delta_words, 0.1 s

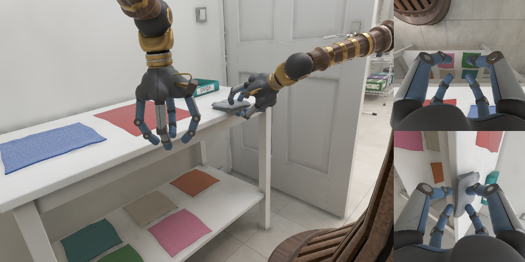R 143 289 976, -55 56 61, 26 -58 77, 50, tips 0 -35 179, 35 0 179, 0 35 179, -35 0 179. L -92 248 609, 0 100 0, -5 0 -100, 54, tips 0 37 179, 37 0 179, 0 -37 179, -37 0 179. Camera 1107, -3 36 93, 100 9 0

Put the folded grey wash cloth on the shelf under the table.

R left 1 up 1 away 1 close 8t500504501i495500500m500495500r505500500 L close 1t500500500i500500500m500500500r500500500
